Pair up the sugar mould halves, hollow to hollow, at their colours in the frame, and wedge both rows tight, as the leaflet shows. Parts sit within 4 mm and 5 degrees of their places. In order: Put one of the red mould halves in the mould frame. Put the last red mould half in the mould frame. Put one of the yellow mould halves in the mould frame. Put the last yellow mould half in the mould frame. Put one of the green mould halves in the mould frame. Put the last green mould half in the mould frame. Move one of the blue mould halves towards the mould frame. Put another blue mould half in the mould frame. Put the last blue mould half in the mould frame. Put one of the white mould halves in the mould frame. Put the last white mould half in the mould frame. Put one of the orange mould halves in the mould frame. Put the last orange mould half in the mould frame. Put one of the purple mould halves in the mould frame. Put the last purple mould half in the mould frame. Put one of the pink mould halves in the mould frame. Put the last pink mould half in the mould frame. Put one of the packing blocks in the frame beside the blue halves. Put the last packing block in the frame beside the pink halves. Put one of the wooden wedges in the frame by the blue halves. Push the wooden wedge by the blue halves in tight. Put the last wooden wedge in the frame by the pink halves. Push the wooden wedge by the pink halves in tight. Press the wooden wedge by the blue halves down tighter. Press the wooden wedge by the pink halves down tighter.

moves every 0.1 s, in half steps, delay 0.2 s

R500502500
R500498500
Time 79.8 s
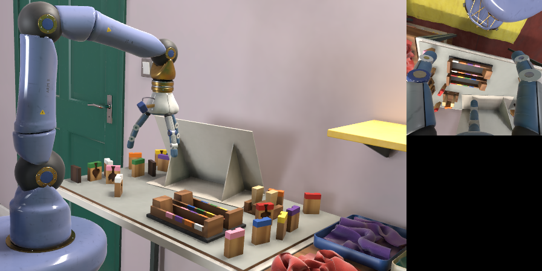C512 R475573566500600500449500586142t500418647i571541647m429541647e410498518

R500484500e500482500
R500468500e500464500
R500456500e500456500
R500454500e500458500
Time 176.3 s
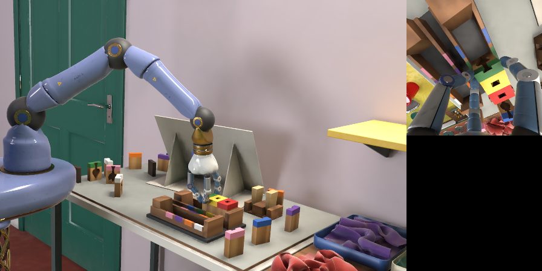C512 R508621597507599507597495478036t500492647i553530649m493505646e437515612

Rt500498500m497502500
Rt500500501i502502499m499500500
Ri499500500
Ri498500499m501499500
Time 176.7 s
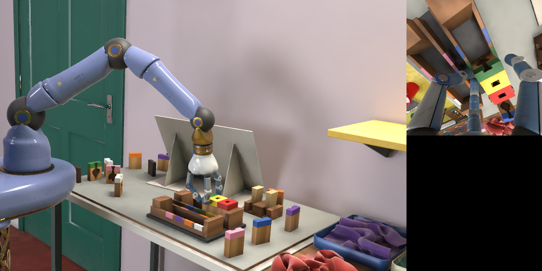C512 R508621597507599507597495478046t500488647i559535647m489506646e437515612

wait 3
R498496498e498498508
R496488496m500500501
R498480496
R500474498
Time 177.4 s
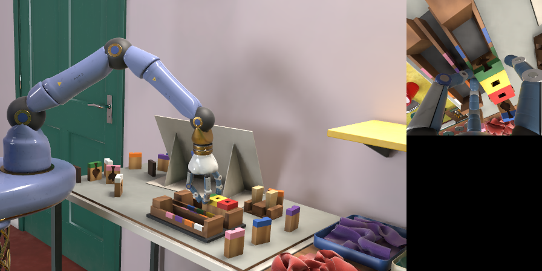C512 R508620596507599507597494478046t500488647i559535646m490506646e437515613

R500464500
R494456504
R471462520
R446474543
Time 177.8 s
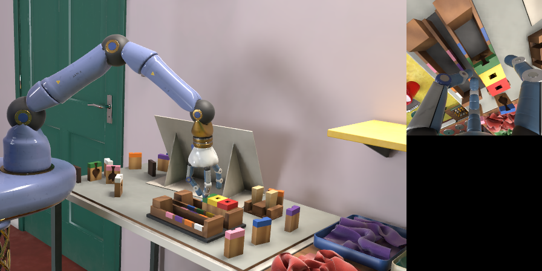C512 R508613596507599507597494478046t500488647i559535646m490506647e434511613

R429488560
R422498566
R420502568
R416502567498500504500
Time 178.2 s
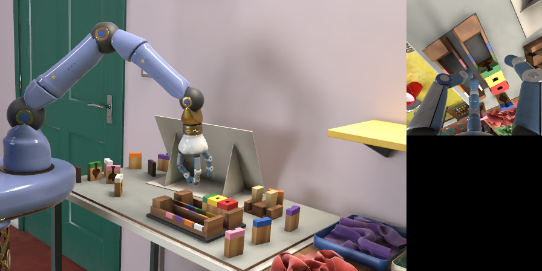C512 R496607606508599507597494478046t500488647i559535646m490506647e422500618

R416504565
R418506566
R418506566
R418504566
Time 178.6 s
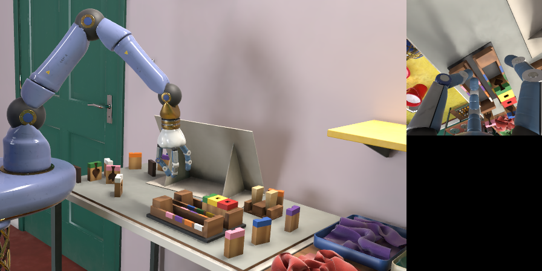C512 R476607622507600506597494478046t500488647i559535646m490506647e409492623

R418502568
R420502568
R420504570
R420504570
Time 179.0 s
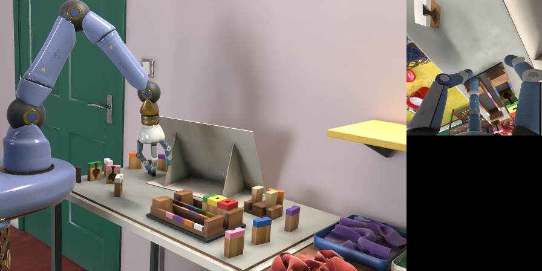C512 R460607634507600506597494478046t500488647i559535646m490506647e397487624

R420506570500500504500
R422506568
R422506568
R418506568
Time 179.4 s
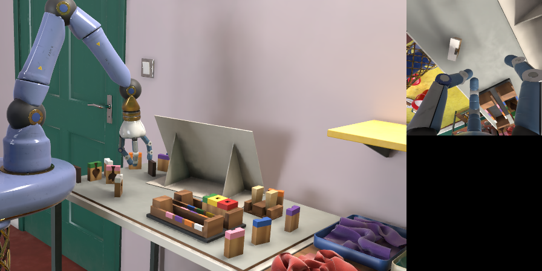C512 R443608649506600505597495478046t500488647i559535646m490506647e387485625

R418506568
R422504568
R422504568
R420506568500500502500
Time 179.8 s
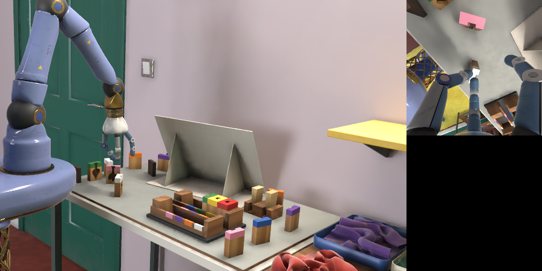C512 R425608663506600505597495478046t500488647i559535646m490506647e380484627

R422514566
R426522562
R437530549
R450534535
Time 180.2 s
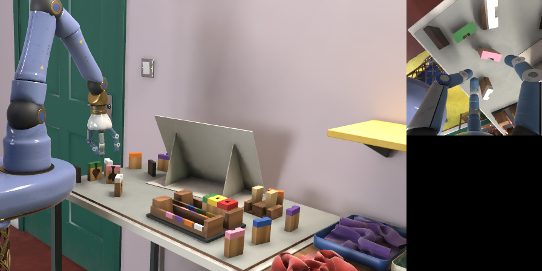C512 R408610678506600504597495478046t500488647i559535646m490506647e376485633

R467534524
R477528515502500502500
R490516507
hold
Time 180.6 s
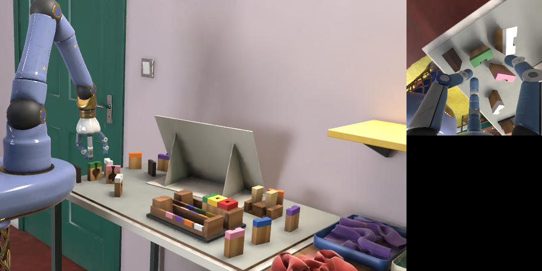C512 R398617685505600505597496478046t500488647i559535646m490506647e374488640

R500504498
hold
R500506500
R498516502
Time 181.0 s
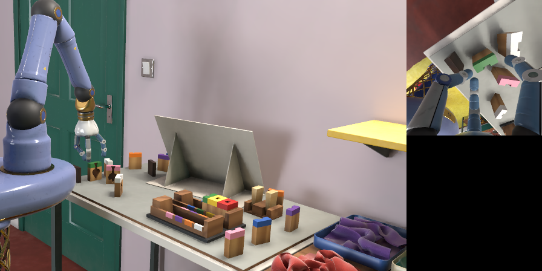C512 R398617685505600505597497478046t500488647i559535646m490506647e374488640

R496526502
R496528502
R498526502
R500522502
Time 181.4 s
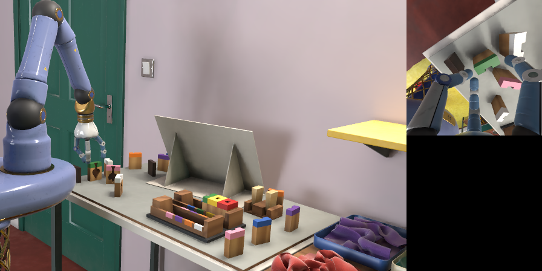C512 R397620686505600505597497478046t500488647i559535646m490506647e374490644

R500518502
R500512500
R500506500
hold
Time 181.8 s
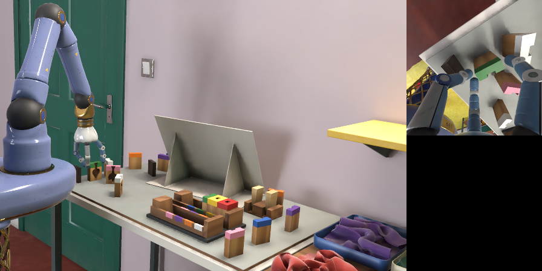C512 R397624686505600505597497478046t500488647i559535646m490506647e375491647

R500504500
Rt500504500i494496501m503498500
Ri491494502
Ri491494502
Ri491494501
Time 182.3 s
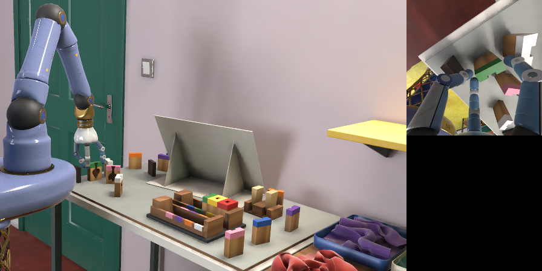C512 R397624686505600505597497478039t500491647i555532647m492505647e375491647

Ri491494501m502499499
Rt500502499
Rt500503498m504499498
Rt500504497i492495500m505500497
Rt500505497m506500497
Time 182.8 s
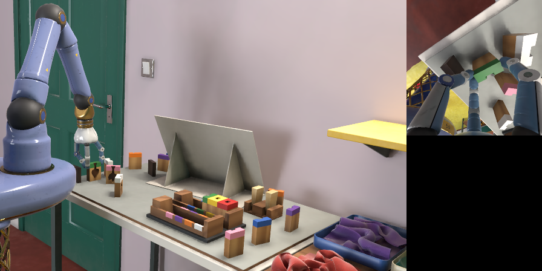C512 R397624686505600505597497478036t500491647i552530648m492504647e375491647

hold
hold
R500490500
R500476500
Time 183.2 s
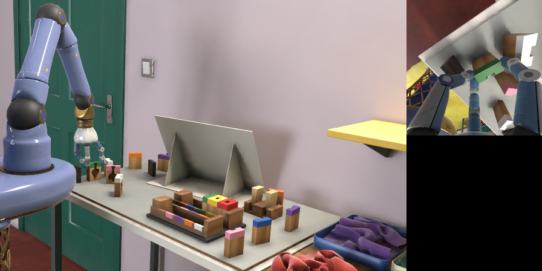C512 R397624686505600505597497478035t500492646i552530648m493504646e375491647

R498464500
R498454498
R500438496
R506430494
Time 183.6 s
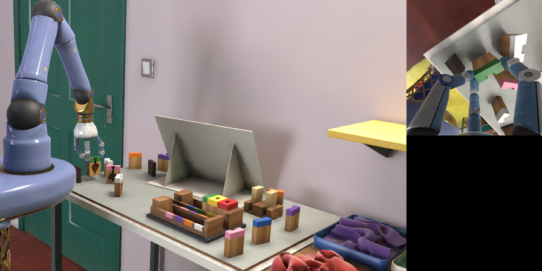C512 R397616686505600506597497478035t500492646i552530648m493504646e373488640

R527434479
R550446465
R567470452498500498500
R575490442
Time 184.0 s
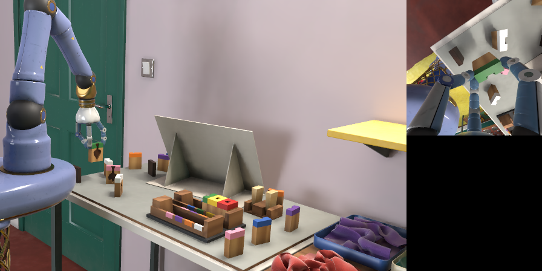C512 R402602682504600506597497478035t500492646i552530648m493504646e373483625

R580500436
R582502432
R582502432
R582504434
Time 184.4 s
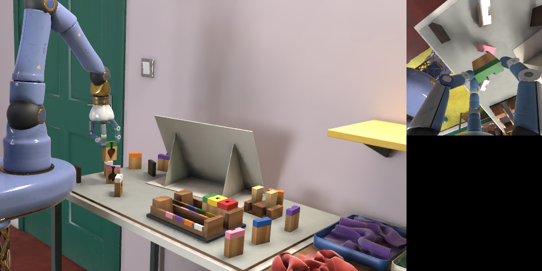C512 R419600668505600505597496478035t500492646i552530648m493504646e376482620

R582504434
R582502434
R584500435498500496500
R586502435e529508520
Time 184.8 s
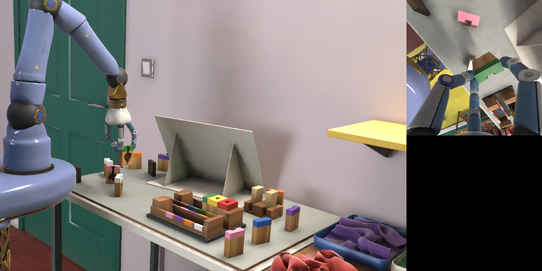C512 R436599654505600505597497478035t500492646i552530648m493504646e381483620

R582504434
R578502434
R578502430
R582504430
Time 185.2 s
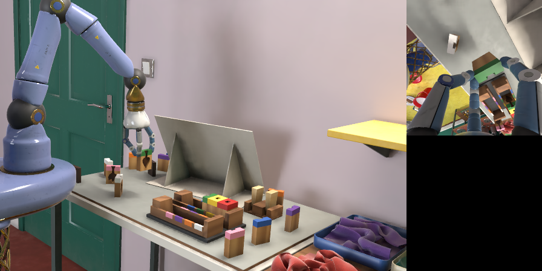C512 R454599640506600505597495478035t500492646i552530648m493504646e389485624

R582506434500500498500
R580506436
R576504438
R575506440
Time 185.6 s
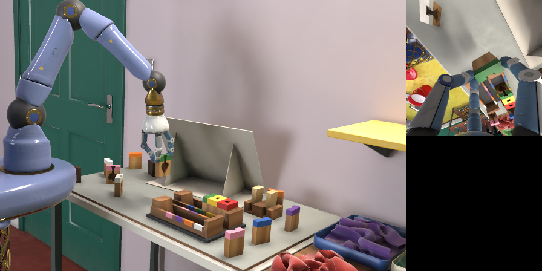C512 R472599626506600505597495478035t500492646i552530648m493504646e402490626

R575506440498500496500
R576506438
R572510438
R565520442
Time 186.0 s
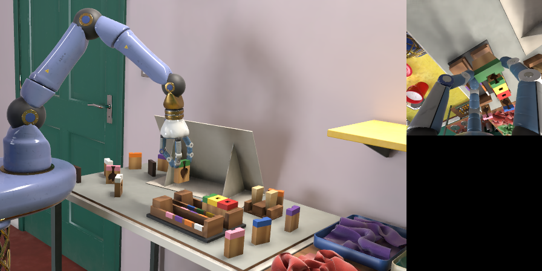C512 R490600611507600505597494478035t500493646i552530648m493504646e415496624

R550536457
R536546474
R519546489
R508538498
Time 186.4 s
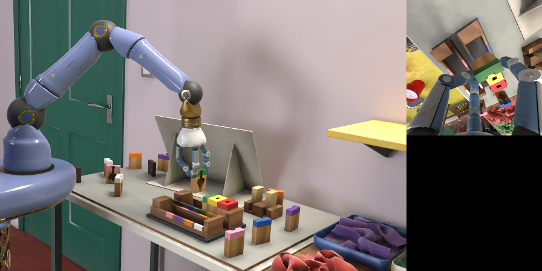C512 R500607603507600505597494478035t500493646i552530648m493504646e426505621

R502522500
R500510500
hold
hold
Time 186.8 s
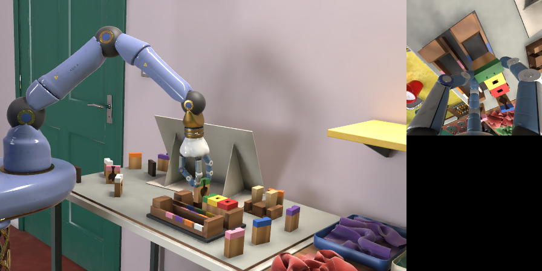C512 R501611603508600505597493478035t500493646i552530648m493504646e429507621

R506506498
R510512495502502500500
R512514493
R510514493500502502500
R506516496
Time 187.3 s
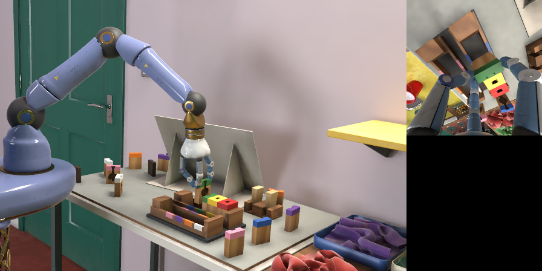C512 R502612602508600505597494477035t500493646i552530648m493504646e431509620

R504516498500500500500
hold
R500506500
hold
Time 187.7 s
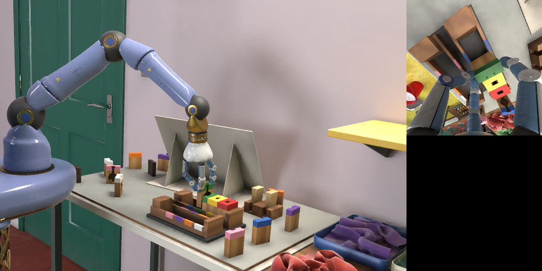C512 R504614602507600505597495477035t500493646i552530648m493504646e432511620

hold
R500504498500500502500
R500506496502502504500
hold
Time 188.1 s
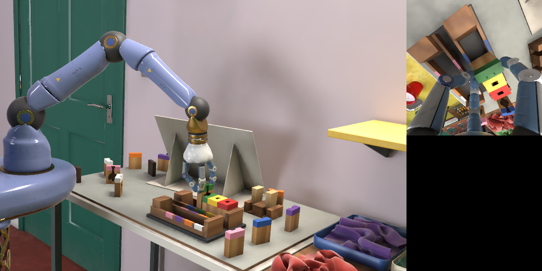C512 R504615601506600505597495477035t500493646i552530648m493504646e433511620

R500504500500500500500
hold
hold
R500500500
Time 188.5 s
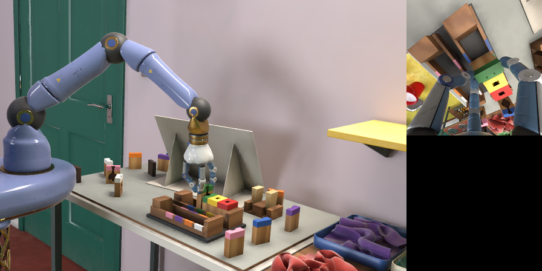C512 R504615601505600505597496476035t500493646i552530648m493504646e433511619

R498500500498500498500
R498504500
R500512500
R500518500
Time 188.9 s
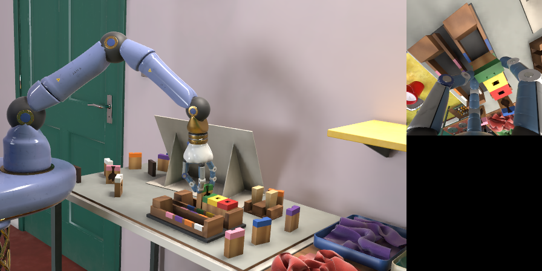C512 R504615601506600505597495476035t500493646i552530648m493504646e433511620

R500522500
R500524500
R502522500
R504516498
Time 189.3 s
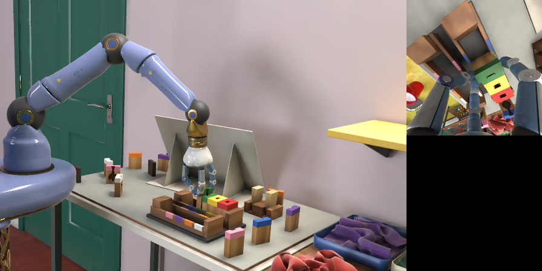C512 R504618601506600504597495476035t500493646i552530648m493504646e434513620

R504512496
R502510494
R502508494
R502508498
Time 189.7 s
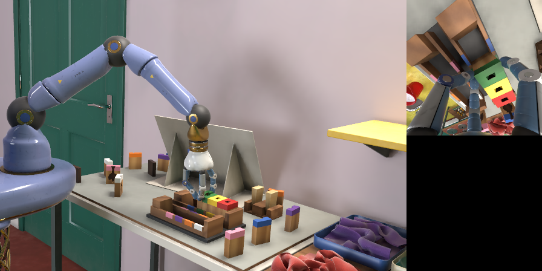C512 R504621601506600505597495476035t500493646i552530648m493504646e435514619

hold
hold
hold
Rt500494501i505503500m496502500
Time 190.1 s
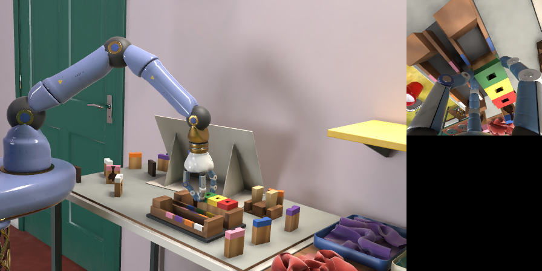C512 R505621600506600505597495476035t500492646i553529648m493504646e436515619

Rt500493501i507504499
Rt500493501i508505499
R500504500t500497500m497502500
Rt500501500m499500500
Rt500503500i501501500m500500501
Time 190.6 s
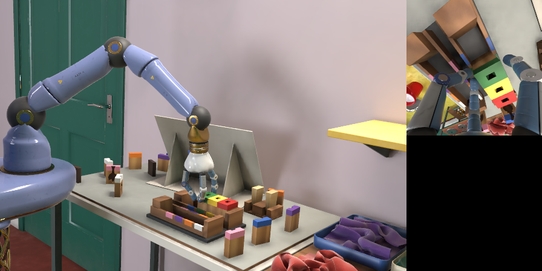C512 R505621600506600505597495476048t500485647i560534647m489506646e436515619

hold
hold
hold
R498498498
R498490496
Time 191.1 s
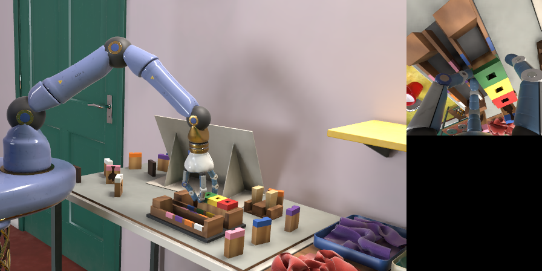C512 R505621600506600505597495476048t500488647i561535647m489506647e436515619

R498482498e492492506
R500474500
R500464502
R496456504
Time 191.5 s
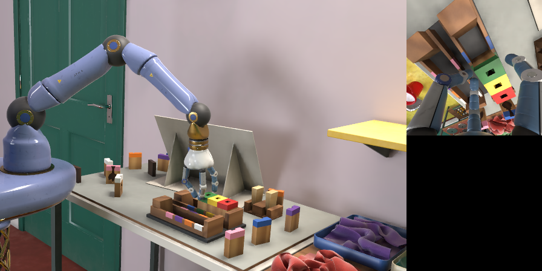C512 R505616600506600505597495476047t500488647i561535647m489506647e434513620

R479458521500504500500
R460464540502510500500
R447480559502516502500
R440494573502520502500
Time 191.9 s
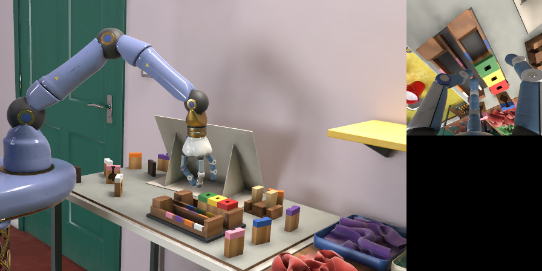C512 R500608604507600505596495473047t500488647i561535647m489506647e427506622

R435500581502520502500
R429500580502520504500
R429502580502520504500
R430502578502520502500
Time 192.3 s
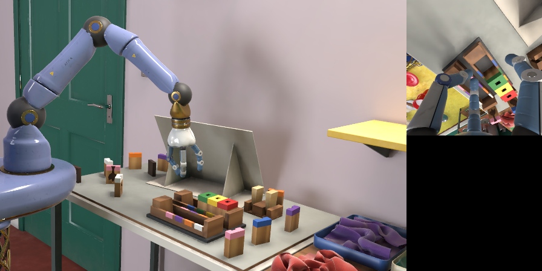C512 R486606620507600505591496459047t500488647i561535647m489506647e415498629

R428500576502520502500e440476531
R426498574502520502500
R428498576502520504500
R430498578502520504500
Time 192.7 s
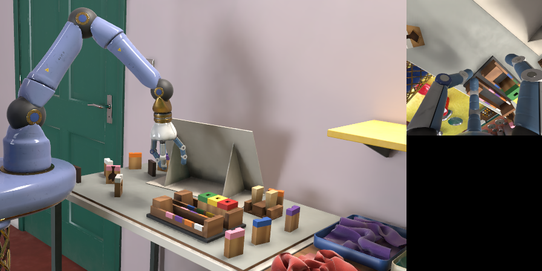C512 R470605637507600505584497446047t500488647i561535647m489506647e402493635

R432500578502520502500
R434502574502520502500
R434502574502520502500
R434500574502520502500
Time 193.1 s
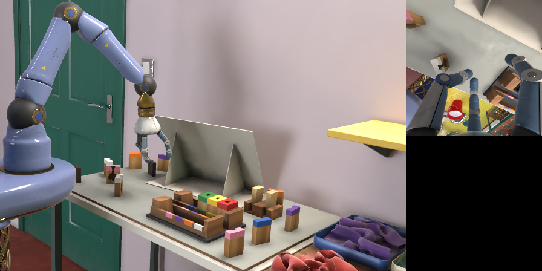C512 R455604653507600505575499433047t500488647i561535647m489506647e390489637

R434500576502522502500
R434500578502522502500
R434500576502520502500
R432498574504520502500
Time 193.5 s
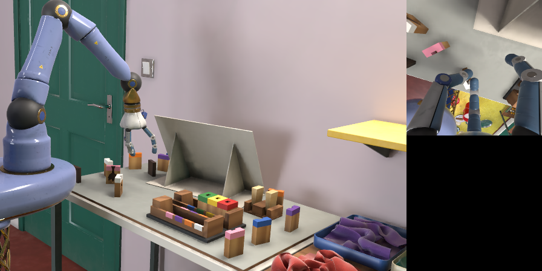C512 R441604670507600505563500422047t500488647i561535647m489506647e380489640

R432500574504520502500
R434502576502520502500
R443502585502522502500
R457500592504524502500
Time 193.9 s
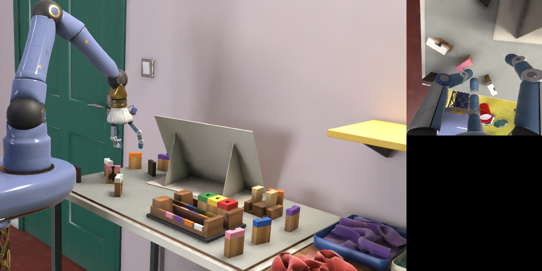C512 R426603686507600506551501414047t500488647i561535647m489506647e372489644

R481500597506526502500
R505504598506528500500
R533506590506528500500
R555508583506526500500e518554565
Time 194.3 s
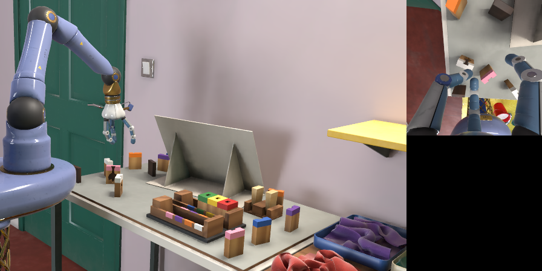C512 R420602706507600507533504406047t500488647i561535647m489506647e367496655

R570508580508524498500
R574510580508522498500
R574508576508522498500
R576508570508524498500
